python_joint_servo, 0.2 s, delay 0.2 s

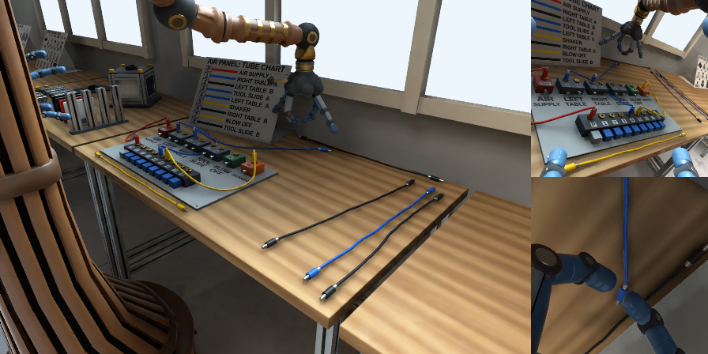R joints -37 41 69 63 -38 -83 -14, 733 -204 102, -1 0 -100, 99 -10 -1, 16, tips 0 -18 163, 144 0 159, 0 18 163, -146 0 158. L joints 13 -56 33 98 126 -90 33, 123 298 244, 84 -55 1, -19 -26 95, 195, tips 0 110 179, 110 0 179, 0 -109 179, -109 0 179. Torso joints 623. Camera -220 -1006 505, 63 64 -44, 72 -70 0
right.servo_j([-0.643, 0.719, 1.210, 1.099, -0.672, -1.449, -0.252])
right.gripper.move(0.016)
right.move_thumb(0.000, -0.018, 0.163)
right.move_index(0.144, 0.000, 0.159)
right.move_middle(0.000, 0.018, 0.163)
right.move_ring(-0.146, 0.000, 0.158)
left.servo_j([0.227, -0.972, 0.576, 1.706, 2.197, -1.568, 0.584])
left.gripper.move(0.195)
left.move_thumb(0.000, 0.110, 0.179)
left.move_index(0.110, 0.000, 0.179)
left.move_middle(0.000, -0.109, 0.179)
left.move_ring(-0.109, 0.000, 0.179)
torso.move(0.623)

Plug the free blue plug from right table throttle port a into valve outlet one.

right.servo_j([-0.452, 0.764, 1.106, 0.846, -0.690, -1.320, -0.420])
right.move_thumb(0.000, -0.018, 0.162)
right.move_index(0.144, 0.001, 0.159)
left.move_middle(0.000, -0.110, 0.179)
left.move_ring(-0.110, 0.000, 0.179)
